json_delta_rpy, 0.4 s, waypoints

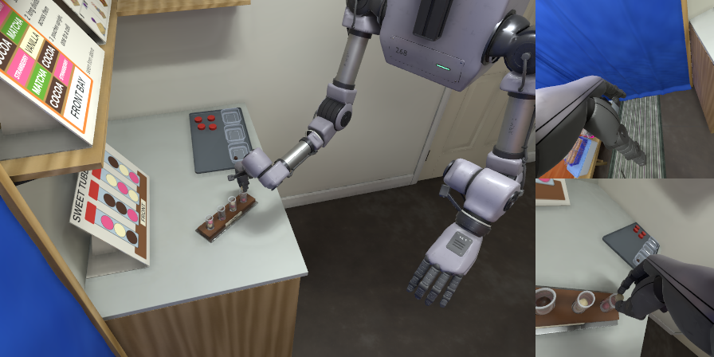R 434 -348 91, 0 0 -100, -38 -92 0, 3, tips 15 33 125, 22 59 126, 5 44 68, -12 41 60, -27 39 54. L 457 313 314, 0 0 -100, -100 0 0, 96, tips 15 12 123, 26 -105 124, 5 -106 125, -16 -106 122, -40 -102 103. Base. Camera 1023 394 1040, -50 -52 -70, -72 69 0

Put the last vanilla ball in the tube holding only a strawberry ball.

{"right": {"position": {"x": 0.5, "y": 0.8, "z": -3.4}, "rotation": {"roll": 0.1, "pitch": -0.2, "yaw": 0.0}, "grip": 0.00, "thumb": {"thumb_x": 1.5, "thumb_y": 4.5, "thumb_z": -1.2}, "index": {"index_x": 0.0, "index_y": -5.0, "index_z": -1.0}, "middle": {"middle_x": 0.0, "middle_y": 0.0, "middle_z": -0.3}, "ring": {"ring_x": 0.0, "ring_y": 0.0, "ring_z": 0.1}, "little": {"little_x": 0.2, "little_y": -0.4, "little_z": 0.3}}, "left": {"position": {"x": 0.0, "y": 0.0, "z": 0.1}}, "base": {"forward": 0.0, "left": -0.1, "turn_left": 0.0}}
